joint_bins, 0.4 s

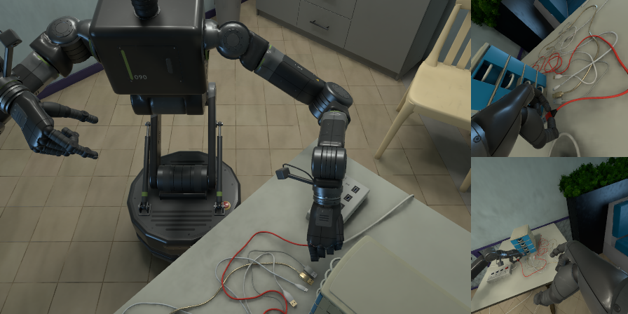R joints 77 37 -29 116 -96 78 -110, 465 -50 337, -18 78 -60, 97 25 2, 58, tips 15 -3 124, 16 95 125, 6 44 75, -10 40 66, -21 39 60. L joints 41 60 -21 97 54 -69 -1, 558 426 45, 6 18 -98, -96 26 -1, 6, tips 18 -29 107, 18 -56 109, 6 -44 65, -10 -42 57, -22 -42 52. Torso joints 179. Camera 942 224 826, -65 1 -76, 1 100 0

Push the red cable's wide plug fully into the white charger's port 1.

110 122 128 133 105 100 121 77 128 143 128 128 114 128 128 128 128 128 128 128 128 128 128 133 136 133 144 159 123 99 0 128 128 128 128 128 128 128 128 128 128 128 128 128 128 128 128
